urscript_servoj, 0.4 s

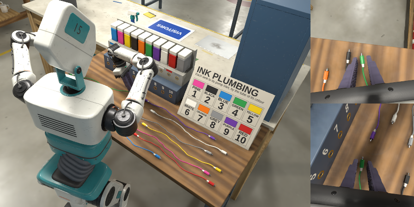R joints 103 -1 -109 66 -79 98 -25, 502 -60 40, -2 -38 -93, -100 4 0, 26. L joints 115 42 -126 88 -88 86 -51, 519 374 42, 1 37 -93, 100 -3 0, 26. Torso joints 330. Base. Camera -601 -587 1071, 69 24 -69, 35 -94 3
servoj([1.7927, -0.0238, -1.9110, 1.1444, -1.3813, 1.7138, -0.4280]) # right
rq_move(203) # right
servoj([2.0025, 0.7331, -2.2012, 1.5332, -1.5388, 1.4997, -0.8988]) # left
rq_move(203) # left
set_torso([0.330])
set_base([0.000, 0.000, 0.0000])

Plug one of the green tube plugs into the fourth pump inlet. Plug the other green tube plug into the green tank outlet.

servoj([1.7756, -0.0242, -1.9198, 1.1466, -1.3913, 1.6975, -0.4223]) # right
servoj([1.9852, 0.7347, -2.2055, 1.5392, -1.5502, 1.4827, -0.8864]) # left
set_base([0.000, 0.000, -0.0005])
